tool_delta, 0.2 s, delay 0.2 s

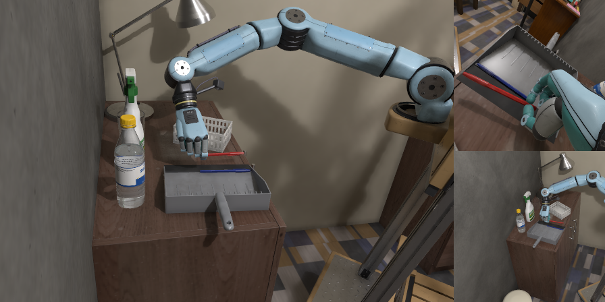R -29 497 883, 14 99 4, 28 0 -96, 0, tips 18 36 106, 19 53 108, 7 44 64, -10 42 57, -22 41 52. Camera 532, 4 47 88, 100 -9 0

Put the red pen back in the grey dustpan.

R497548503499500507501t501503499i501496498m500500500r500500500l500500500
